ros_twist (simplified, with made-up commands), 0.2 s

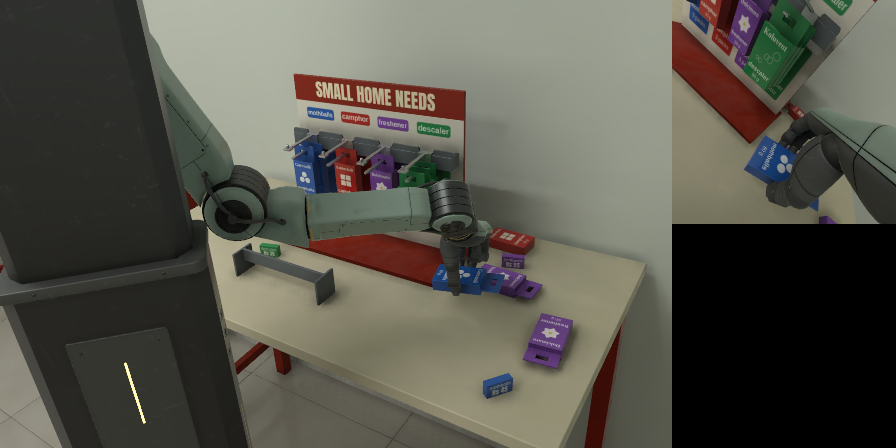R 112 -575 838, 4 -5 -100, 81 -58 6, 52, tips 19 19 149, 31 91 150, 9 91 150, -13 51 67. Base. Camera -857 -204 1522, 87 -12 -47, -18 -98 -9

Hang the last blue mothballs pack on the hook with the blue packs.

twist: {linear: {x: 0.069, y: 0.078, z: 0.027}, angular: {x: -0.49, y: 0.00, z: 0.31}}
gripper: {position: 0.038}
thumb: {thumb_x: 0.000, thumb_y: 0.000, thumb_z: 0.000}
index: {index_x: 0.000, index_y: 0.000, index_z: 0.000}
middle: {middle_x: 0.000, middle_y: 0.000, middle_z: 0.000}
ring: {ring_x: 0.000, ring_y: 0.000, ring_z: 0.000}
cmd_vel: {linear: {x: 0.000, y: 0.000}, angular: {z: 0.00}}
